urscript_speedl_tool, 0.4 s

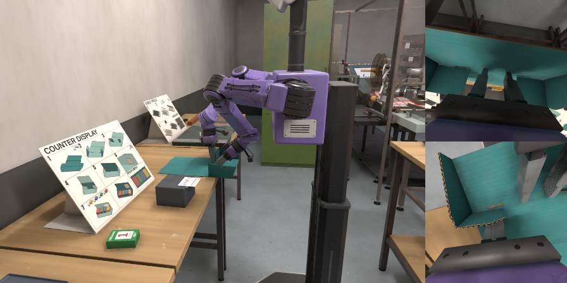R -10 473 1379, 11 99 -3, -28 0 -96, 0. L 11 473 1290, -70 69 18, -25 0 -97, 36. Base. Camera 1374, -1 27 96, 100 3 0

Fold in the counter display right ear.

speedl(in_tool([0.025, 0.008, 0.002, 0.03, 0.04, -0.39]), a=5) # right
rq_move(254) # right
speedl(in_tool([-0.003, 0.001, -0.001, 0.00, 0.00, 0.00]), a=5) # left
rq_move(157) # left
set_base([0.000, 0.000, 0.000])
